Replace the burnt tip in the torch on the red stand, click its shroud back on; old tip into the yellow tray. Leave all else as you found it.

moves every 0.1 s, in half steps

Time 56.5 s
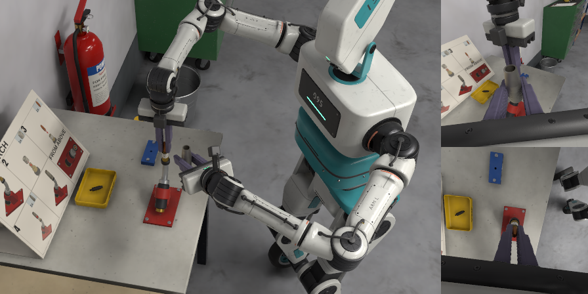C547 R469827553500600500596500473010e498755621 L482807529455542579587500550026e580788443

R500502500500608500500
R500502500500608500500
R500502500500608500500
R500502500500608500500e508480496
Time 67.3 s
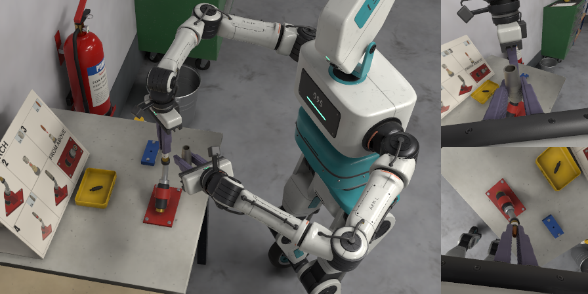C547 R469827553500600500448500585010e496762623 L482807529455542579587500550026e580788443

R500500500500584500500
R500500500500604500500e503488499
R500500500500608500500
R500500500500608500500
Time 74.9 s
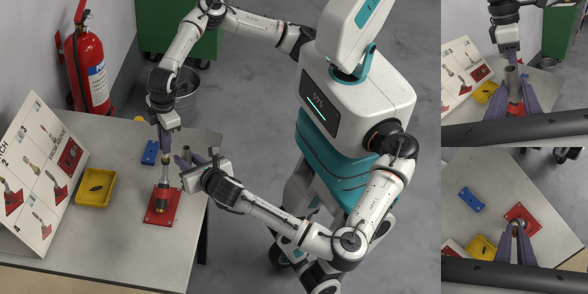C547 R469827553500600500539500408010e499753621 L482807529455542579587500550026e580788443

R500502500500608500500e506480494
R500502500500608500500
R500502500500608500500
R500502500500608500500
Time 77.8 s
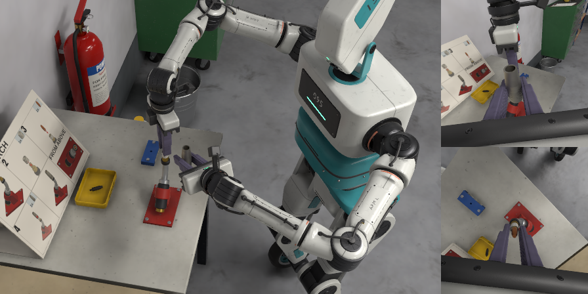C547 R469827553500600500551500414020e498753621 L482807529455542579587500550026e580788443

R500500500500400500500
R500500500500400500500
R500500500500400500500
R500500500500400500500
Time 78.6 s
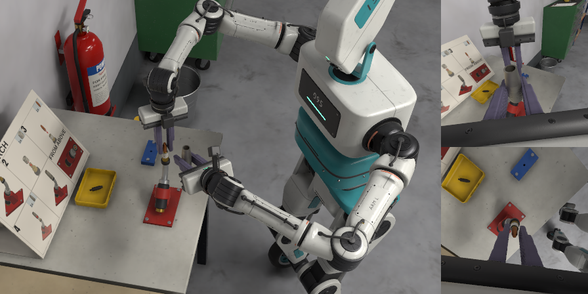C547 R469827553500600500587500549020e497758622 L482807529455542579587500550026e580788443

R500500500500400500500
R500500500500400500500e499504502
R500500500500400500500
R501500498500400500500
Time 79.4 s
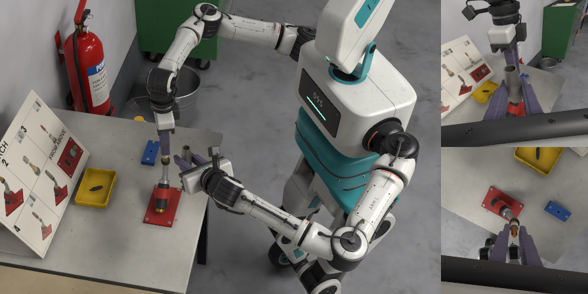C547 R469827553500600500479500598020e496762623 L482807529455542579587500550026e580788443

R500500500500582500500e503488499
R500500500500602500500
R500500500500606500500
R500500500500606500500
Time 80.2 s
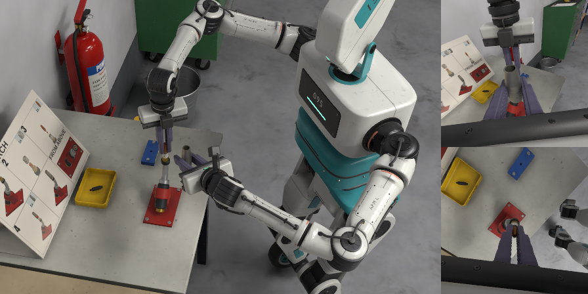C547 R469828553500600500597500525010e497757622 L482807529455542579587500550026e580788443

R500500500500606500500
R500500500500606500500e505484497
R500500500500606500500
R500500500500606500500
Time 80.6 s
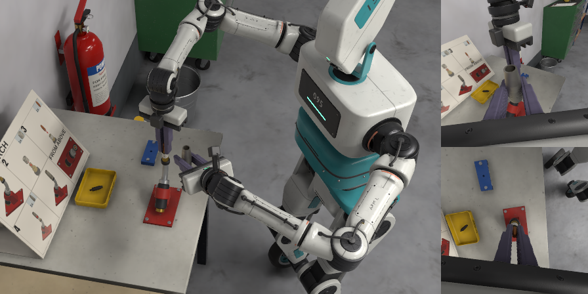C547 R469828553500600500584500446010e498755622 L482807529455542579587500550026e580788443

R500500500500606500500
R500500500500606500500
R500500500500606500500
R500500500500606500500e506480494
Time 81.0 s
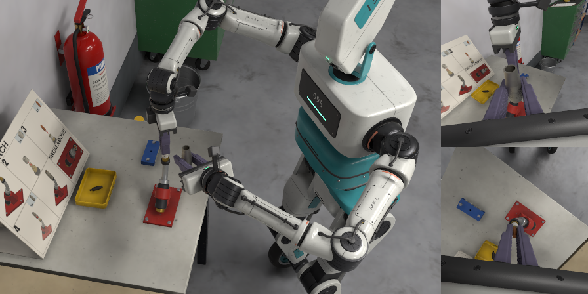C547 R469828553500600500518500402010e499752621 L482807529455542579587500550026e580788443

R500500500500606500500
R500500500500606500500
R500500500500606500500
R500500500500606500500
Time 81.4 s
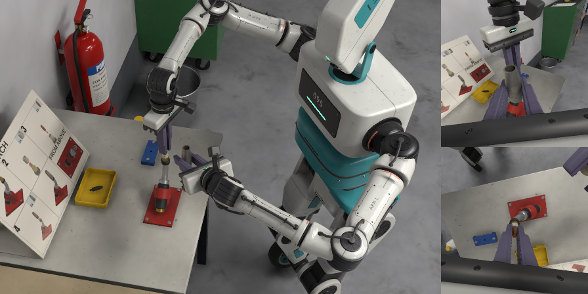C547 R469828553500600500441500419010e500749620 L482807529455542579587500550026e580788443

R500500500500604500500
R500500500500592500500e509482492
R500500500500576500500
R500500500500570500500
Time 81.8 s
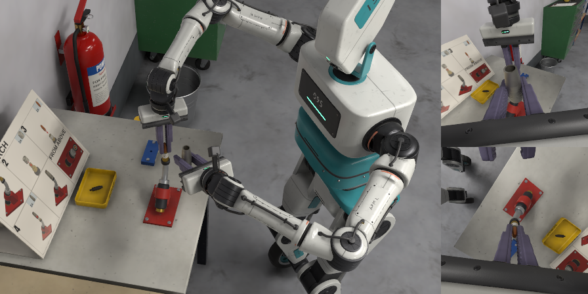C547 R469828553500600500403500475010e502745618 L482807529455542579587500550026e580788443

R500500500500566500500
R500500500500540500500
R500500500500514500500
hold
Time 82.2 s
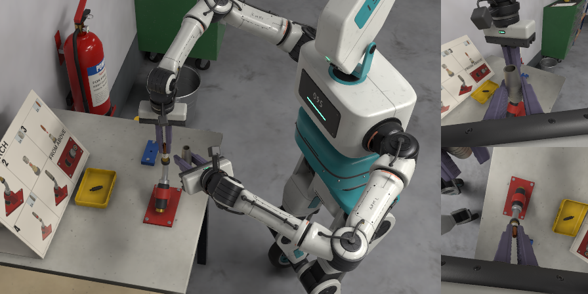C547 R469828553500600500400500506010e502744618 L482807529455542579587500550026e580788443

hold
R500500500500500500522
hold
hold
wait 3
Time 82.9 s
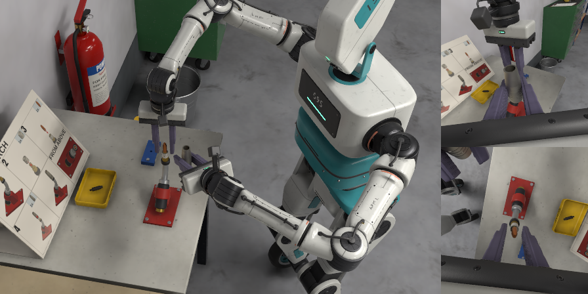C547 R469828553500600500400500506032e502744618 L482807529455542579587500550026e580788443

R502494501
R502482501
R500462500
R498442499
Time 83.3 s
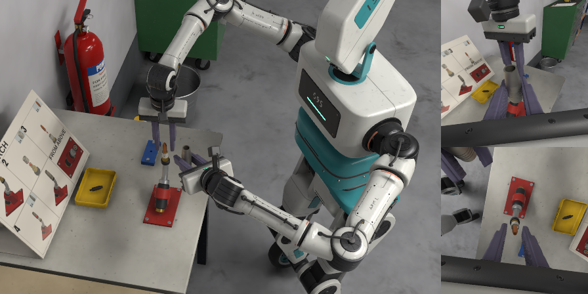C547 R469823553500600500400500506032e503742618 L482807529455542579587500550026e580788443

R508434502500498500505
R520436509500496500500
R538448518500488500526 L498500506
R560466528500478500500 L491500514
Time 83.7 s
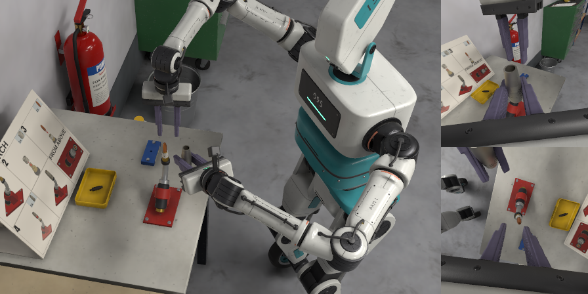C547 R473810555500600500400500502047e507736622 L482807529455542579587500550026e580788444

R576476537501472498534 L483502528
R585480542501470498500e526476558 L472504548
R590480541501470498524 L465504562
R592480542501470498500 L461504571
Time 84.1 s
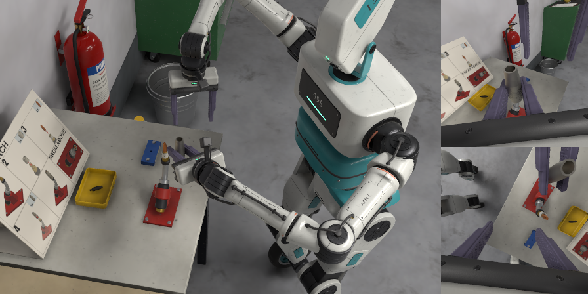C547 R492805563499600500402499479102e512731636 L477808539455542579587500549026e572788449

R588480540501470498520 L458506573e444488549
R581482536501472498500 L456504572
R564486529503478499505 L463508564
R542490520503486499500 L472516548
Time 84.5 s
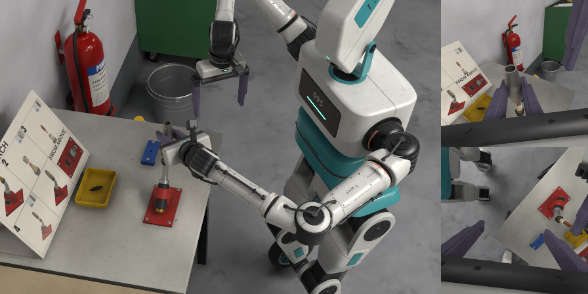C547 R509801571499600500408499460127e517730646 L468810555456542579587500549026e561787461

R524496510501492498500 L482526530
L491536514
L497542503
L500542500
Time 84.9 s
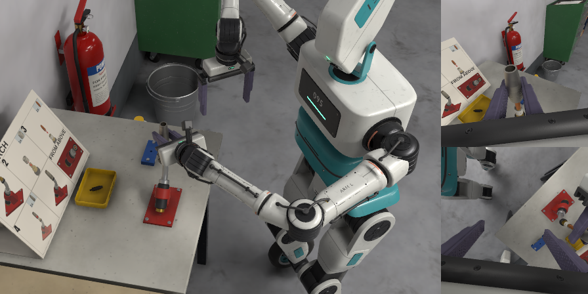C547 R512800572499600500410499457127e518730647 L465817559455542579587500550026e558792465

R500500500 L500538500e501516503
L500530500
L500518500
L500508500
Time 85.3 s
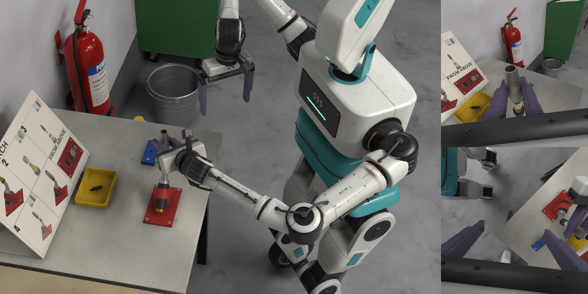C547 R512800572500600500410500457127e518730647 L465824559455542579587500550026e559795466

hold
hold
L501502498
L501504496
L501508496
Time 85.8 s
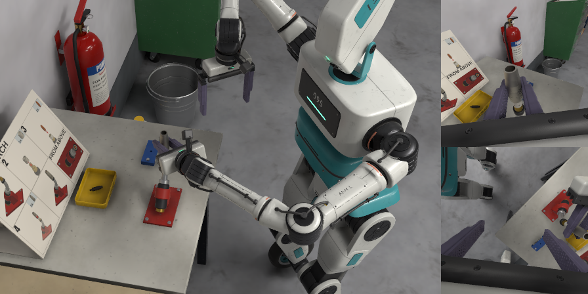C547 R512800572500600500410500457127e518730647 L465825559455542579587500550026e559795465

L503510499
L500510500
L500510500
L500510500
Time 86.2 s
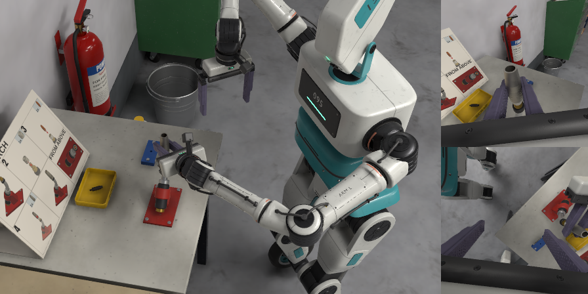C547 R512800572500600500410500457127e518730647 L465827558455542579587500550026e559797466

L500510500
L500510500
L500510500
L500510500
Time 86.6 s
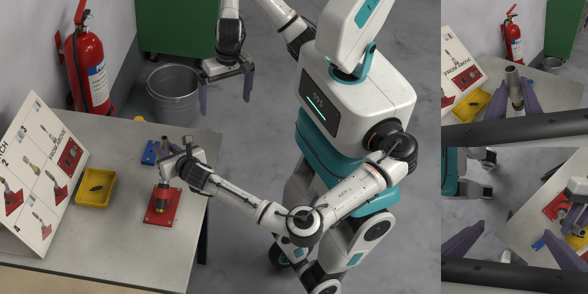C547 R512800572500600500410500457127e518730647 L465830558455542579587500550026e560799466

L500510500
L500510500
L500510500
L500510500
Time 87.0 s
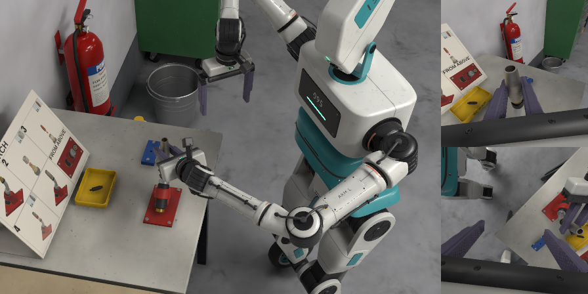C547 R512800572500600500410500457127e518730647 L465832559455542579587500550026e560800467

L501512498
L501514498
L501512498
L501510498
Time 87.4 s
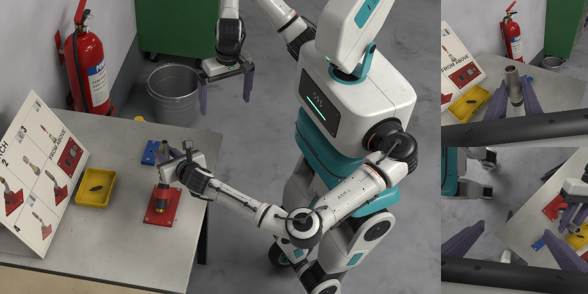C547 R512800573500600500410500457127e518730647 L465834559455542579587500550026e560802467

L501512498
L501516498498500499500
L501522498
L501526498
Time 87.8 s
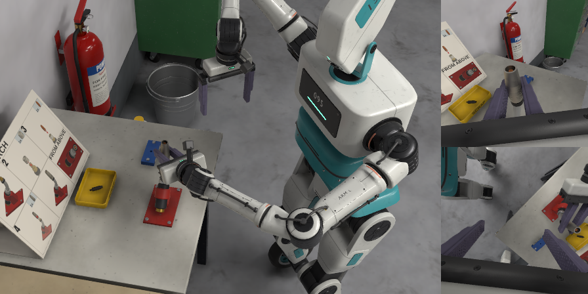C547 R512800573500600500410500457127e518730647 L465834559454541579587500550026e560803467

L501532498
L501536498
L498502499500500500500
L499502497498500499500
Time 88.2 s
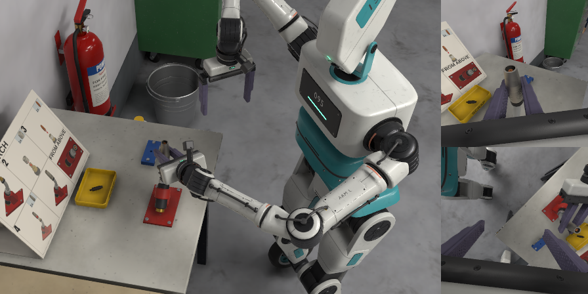C547 R512800573500600500410500457127e518730647 L465835559454541579587500550026e560803467

hold
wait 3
L501502498
L501500496
L501496496
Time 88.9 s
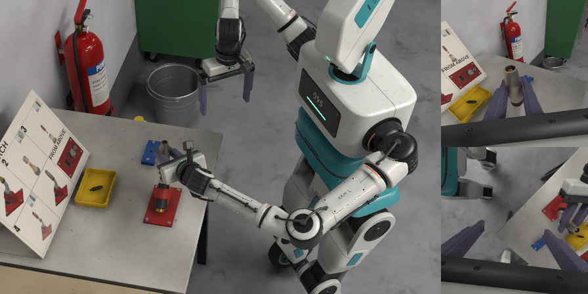C547 R512800573500600500410500457127e518730647 L465835559454541579587500550026e560803467

L501494496
L501492496
hold
hold
L501496496
L501502496498500499528
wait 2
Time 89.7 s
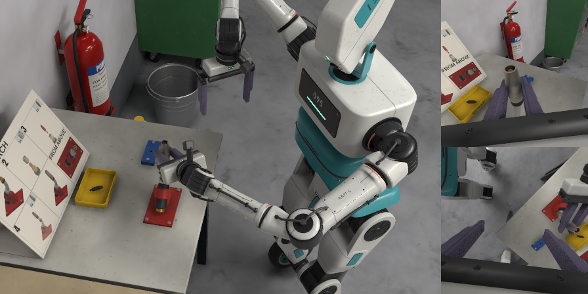C547 R512800573500600500410500457127e518730647 L465835559454541579587500550029e560803467

hold
hold
hold
L500500500501502498505
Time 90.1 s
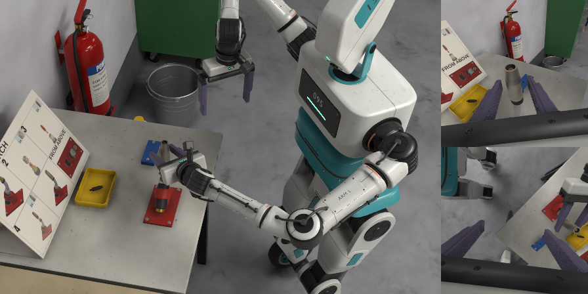C547 R512800572500600500410500457127e518730647 L465835558454542578587500550054e560803467

L505498491
L513494479500500500512
L525486460
L532480445500500500515e535486450
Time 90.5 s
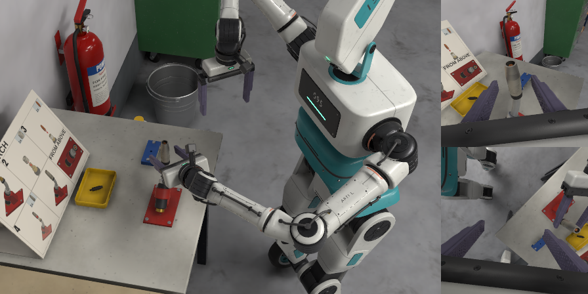C547 R512800573500600500410500457127e518730647 L468833553455542579587500550071e564803462

L537474436e540480446
L538468434500500500520
L538456432
L541448429500502500517
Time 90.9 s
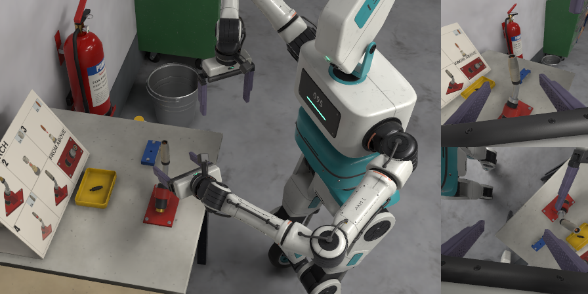C547 R512800572500600500410500457127e518730647 L477826538454542578586500550106e574798450

L541448431
L536454440500502500505e543476465
L524466457
L515480473
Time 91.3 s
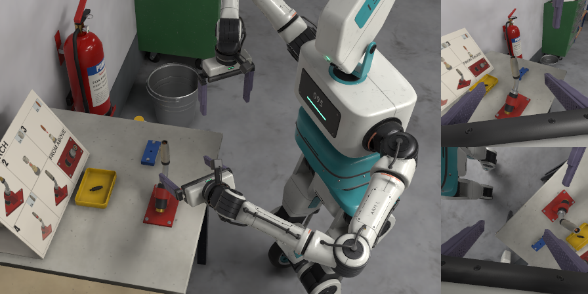C547 R512800572500600500410500457127e518730647 L484816525455542578587501550128e583794443

L507492490
L501498498
hold
hold
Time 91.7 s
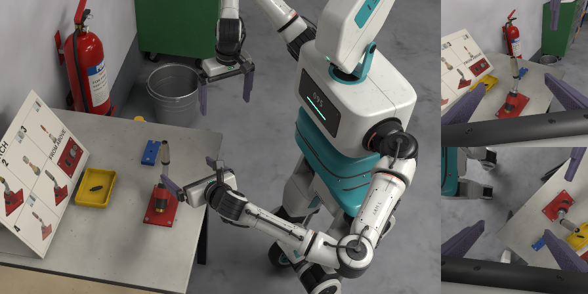C547 R512800572500600500410500457127e518730647 L485815524455542579587500550128e584793442

L500500500
hold
hold
hold
